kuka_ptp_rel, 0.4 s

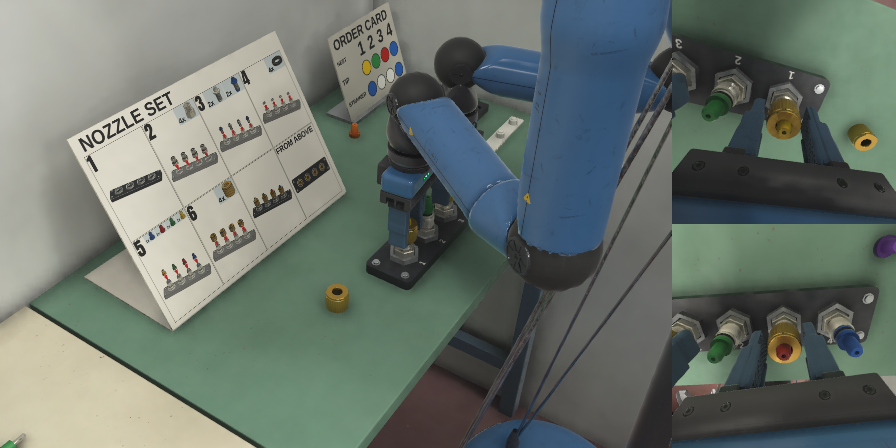R joints -30 -11 109 0 -99 -157, 328 -73 69, 0 0 -100, 12 -99 0, 42. L joints -33 -10 108 0 -99 38, 328 57 67, 0 0 -100, -9 100 0, 42. Torso joints 831. Base. Camera -109 891 812, 44 -65 -62, -82 -57 1

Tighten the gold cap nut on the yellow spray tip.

R: PTP_REL {A1 -0.01, A2 0.05, A3 -0.11, A4 -0.01, A5 0.02, A6 0.22}
R: GRIP(23.8)
L: PTP_REL {A1 0.04, A2 0.04, A3 0.09, A4 -0.01, A5 -0.15, A6 -0.28}
L: GRIP(24.1)
